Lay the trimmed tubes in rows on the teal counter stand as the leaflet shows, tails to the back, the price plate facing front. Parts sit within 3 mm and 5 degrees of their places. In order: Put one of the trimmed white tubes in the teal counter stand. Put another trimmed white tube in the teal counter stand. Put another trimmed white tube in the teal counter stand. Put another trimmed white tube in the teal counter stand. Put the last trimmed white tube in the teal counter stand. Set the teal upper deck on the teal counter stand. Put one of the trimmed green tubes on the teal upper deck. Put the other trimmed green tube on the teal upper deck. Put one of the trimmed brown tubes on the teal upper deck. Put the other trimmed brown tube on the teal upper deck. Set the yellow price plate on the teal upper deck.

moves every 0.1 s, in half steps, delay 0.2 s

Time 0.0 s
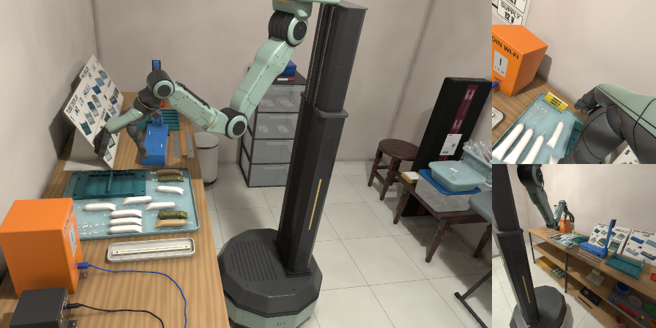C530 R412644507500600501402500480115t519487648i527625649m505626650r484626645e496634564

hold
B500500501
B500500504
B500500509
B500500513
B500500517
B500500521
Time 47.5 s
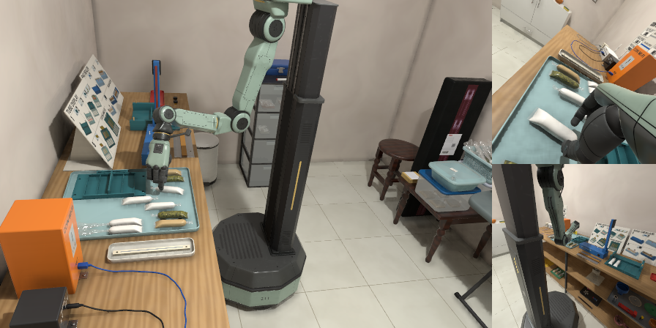C530 R435697547498600500496500400017t520531649i520582650m508552589r487548580e502655624

R500504500
hold
hold
Rt500504500i500498500
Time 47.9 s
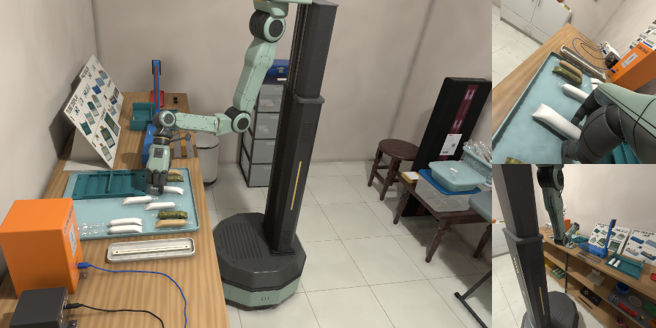C530 R435700547498600500496500400017t520531649i520582650m508552589r487548580e503655624

R500502500t500505500i500496500
hold
Rt500505500i500496500
Rt500505500i501496500
R503500500t500505500i501496500
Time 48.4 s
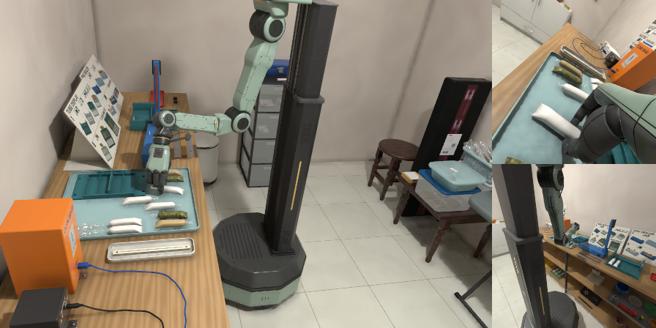C530 R435700547498600500496500400011t520535649i520578650m508552589r487548580e503655624

Rt500502499i500499500
R500500500t501508498i501492498m500500499r500500499
R499496498t502516495i502485495m501500496r500500496
R497490497t502521493i503480493
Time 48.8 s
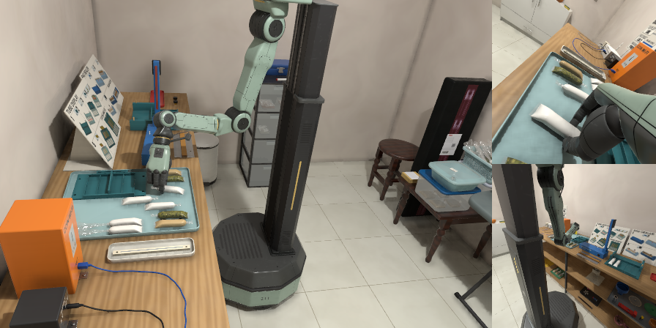C530 R435700547498600500496500400009t520537649i521577650m508552589r487548579e503655624

R499480498m500500496r500500496
R498470501m500500496r500500497
R498468501m500500496r500500497
R498472501i503480494m500500496r500501497
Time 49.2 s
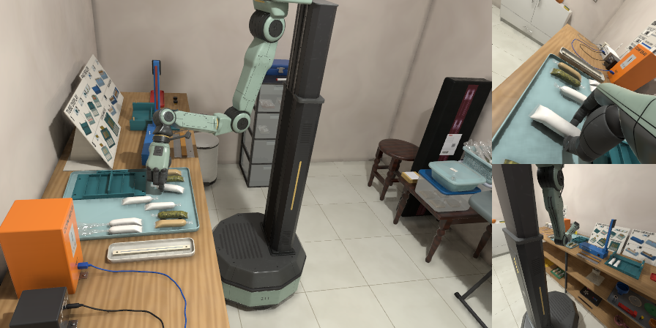C530 R435696547498600500496500400006t519539648i521576650m508552584r487548574e502655624

R500482500
R500492500m500500496r500501497
hold
Rt503519494i503480493m500501497r500501497
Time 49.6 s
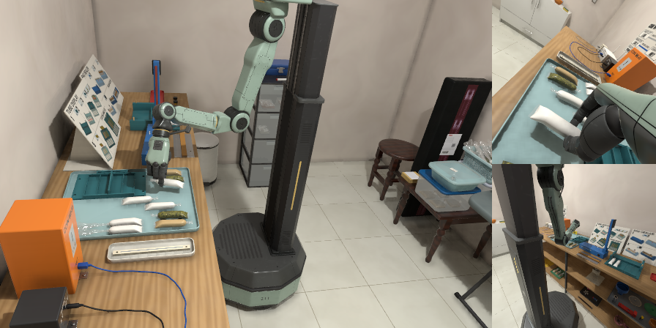C530 R435692547498600500496500400006t519539648i521576650m508552579r487550571e501654623

hold
R500490510
R501472523498502501500m500501499r500501499
R501462551498506504500
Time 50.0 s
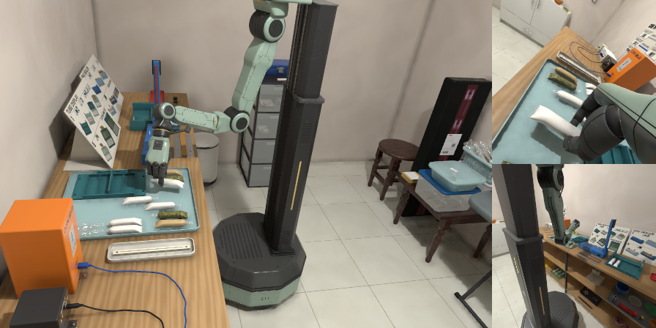C530 R435691548498600500496500400007t520539648i521576650m508553576r487551568e501654624

R499462587498508507500
R499466612498508507500
R500470622498510507500
R498474623498510510500
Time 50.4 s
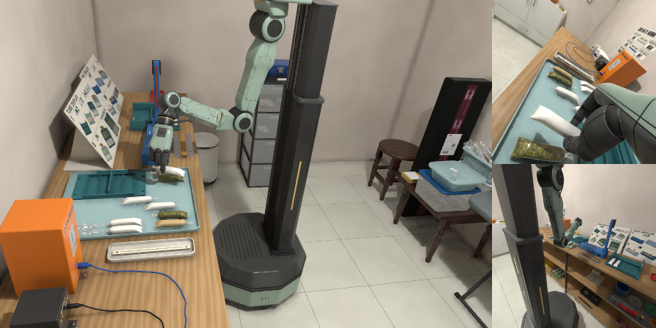C530 R434682565493600498491497400007t520539648i521576650m508554575r487551567e508657631

R498478623498510510500
R501482621499510508500
R502486618501510507500
R502492615501510507500
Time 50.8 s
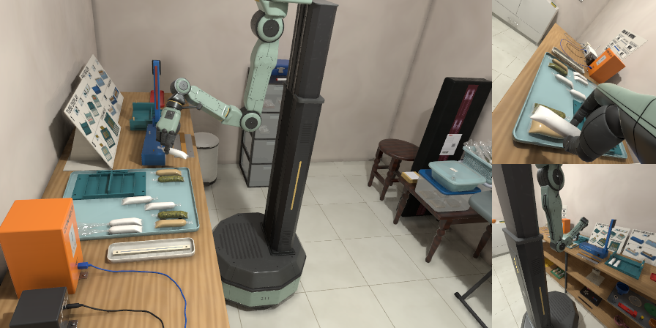C530 R434677592485599495483492402007t520539648i521576650m508554575r487551567e519658638

R501496611501508507500
R501498608501508507500
R500500609501510507500
R497504609501510507500
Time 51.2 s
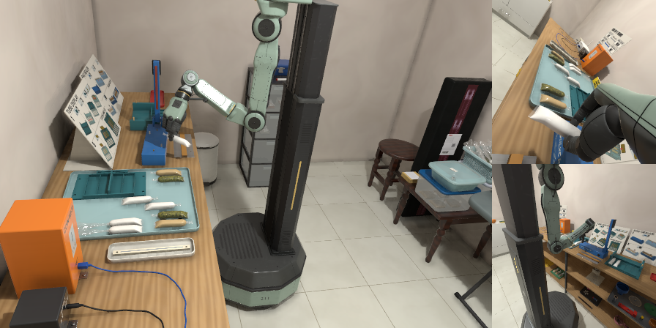C530 R434675617478597494477489403007t520539648i521576650m508554575r487551567e524658639

R496504612499508506500
R496502615501508507500
R493504617501510507500
R490508620501510507500
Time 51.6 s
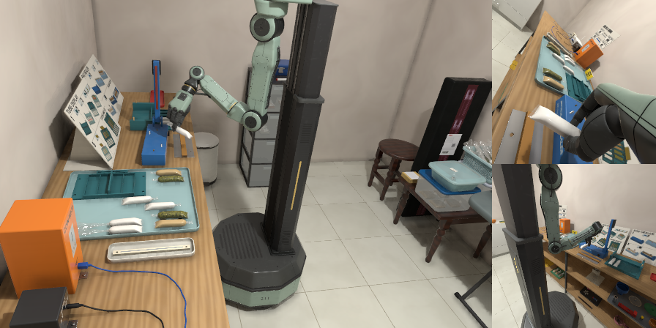C530 R433675642472596494471486405007t520539648i521576650m508554575r487551567e522658640

R483512623501510507500
R477514626502508506500
R468510625
R457502621
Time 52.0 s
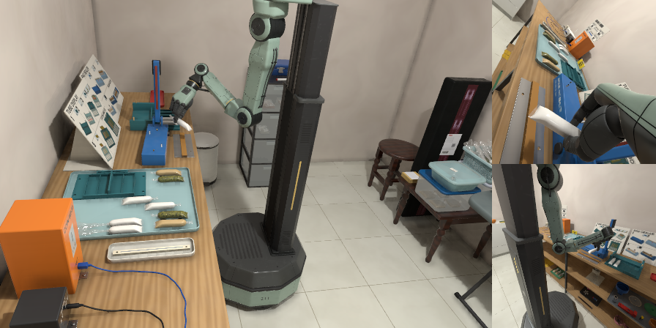C530 R429678669466594495466483408007t520539648i521576650m508554575r487551567e514657649

R445502613505500496500
R435504600505496493500
R434508583506492492500
R438510567508490491500
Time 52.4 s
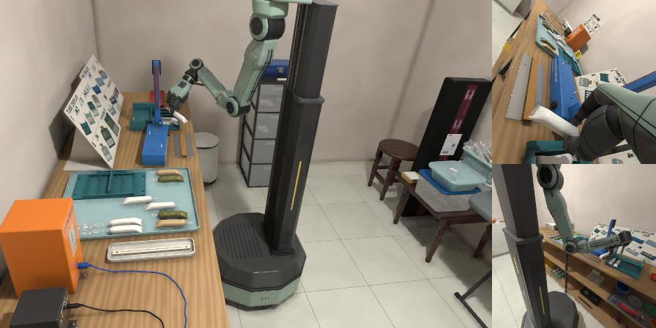C530 R418679694468595495467484407007t520539648i521576650m508554575r487551567e498651667

R441512557508488491500
R448512550506484492500
R462510542508476494500
R471510534508472494500
